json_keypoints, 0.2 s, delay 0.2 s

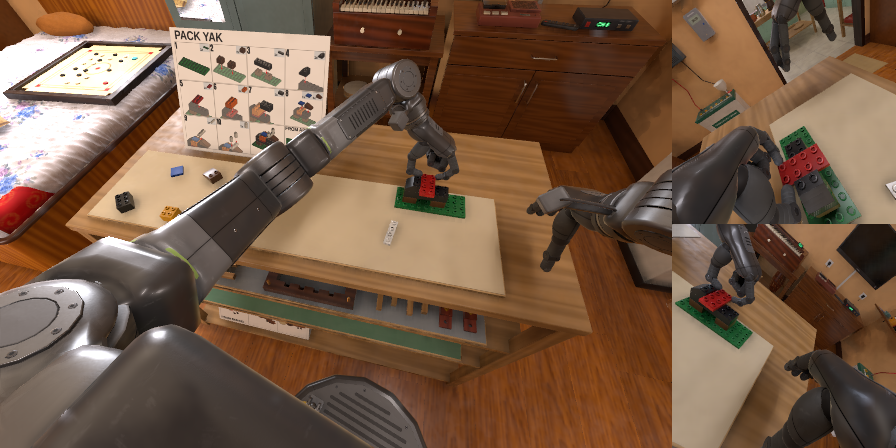R 501 -139 111, 0 0 -100, 97 24 0, 96, tips 15 -12 123, 21 106 124, 4 106 125, -13 107 122, -28 104 102. L 603 82 61, -14 -3 -99, -23 97 0, 16, tips 17 -25 107, 17 -67 108, 6 -45 63, -10 -42 56, -22 -42 51. Base. Head 28 50. Camera 98 35 533, 51 30 -81, 47 -88 -4
{"right": {"points": [501.1, -139.0, 230.6, 445.0, -152.9, 110.5, 557.6, -125.0, 110.8], "thumb": [15.0, -12.0, 123.1], "index": [21.1, 105.7, 124.2], "middle": [4.0, 106.2, 125.3], "ring": [-12.5, 106.7, 121.6], "little": [-28.1, 104.4, 102.2]}, "left": {"points": [619.7, 85.7, 179.7, 598.7, 99.3, 61.0, 607.1, 64.5, 60.9], "thumb": [17.4, -25.4, 106.7], "index": [17.3, -67.5, 107.8], "middle": [6.2, -44.9, 62.6], "ring": [-10.5, -42.5, 56.1], "little": [-22.0, -41.7, 51.0]}, "base": [0.0, 0.0, 0.000], "head": [0.487, 0.871]}

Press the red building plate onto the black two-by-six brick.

{"right": {"points": [500.9, -138.7, 230.8, 444.9, -152.8, 110.7, 557.5, -124.8, 110.9], "thumb": [14.9, -11.9, 123.1]}, "left": {"points": [619.3, 85.5, 175.2, 600.2, 91.8, 56.4, 605.0, 71.7, 56.4], "thumb": [17.8, -33.1, 103.9], "index": [18.5, -59.9, 105.0], "middle": [6.2, -44.9, 62.5], "ring": [-10.7, -42.7, 55.8], "little": [-21.5, -41.7, 51.0]}, "base": [0.1, 0.0, 0.000]}
